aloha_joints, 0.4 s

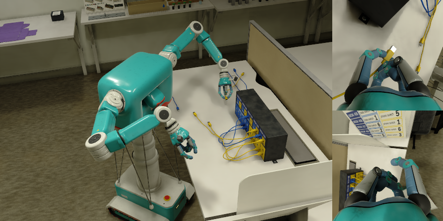R joints 64 78 -38 118 -112 82 53, 531 -336 1023, 64 0 -77, -77 0 -64, 0, tips 0 18 96, 19 0 123, 0 -16 68, -18 0 123. L joints 11 107 -47 110 -30 30 -88, 354 460 787, 34 -50 -80, 45 -66 61, 0, tips 0 -18 96, 12 0 121, 0 16 67, -11 0 121. Torso joints 358. Base. Camera 1042 -1275 2014, -45 68 -58, 85 52 -7
[0.189, 1.873, -0.818, 1.921, -0.515, 0.523, -1.533, 0.00, 0.000, -0.018, 0.096, 0.012, 0.000, 0.121, 0.000, 0.016, 0.067, -0.011, 0.000, 0.121, 1.123, 1.361, -0.655, 2.054, -1.955, 1.436, 0.931, 0.00, 0.000, 0.018, 0.096, 0.019, 0.000, 0.123, 0.000, -0.016, 0.068, -0.018, 0.000, 0.123, 0.358, 0.000, 0.000, 0.000]

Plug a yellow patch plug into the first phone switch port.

[0.306, 1.811, -0.846, 2.218, -1.223, 0.404, -0.775, 0.00, 0.000, -0.023, 0.085, -0.001, 0.000, 0.114, 0.000, 0.016, 0.075, 0.002, 0.000, 0.114, 1.123, 1.360, -0.655, 2.053, -1.955, 1.435, 0.930, 0.00, 0.000, 0.024, 0.085, 0.018, 0.000, 0.123, 0.000, -0.016, 0.076, -0.018, 0.000, 0.123, 0.358, 0.000, 0.000, 0.001]
